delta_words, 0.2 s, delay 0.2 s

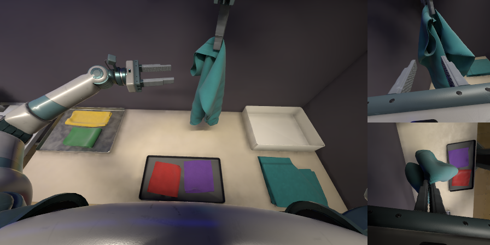R 115 217 467, 0 100 0, -32 1 -95, 5. L -58 335 473, 97 8 21, 20 12 -97, 63. Base. Camera 848, 0 82 57, 100 0 0

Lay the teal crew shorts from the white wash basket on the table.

R right 1 up 1 tipaway 0 close 5 L right 60 down 5 away 19 tipaway 10 cw 9 tipleft 3 open 3 B500500500
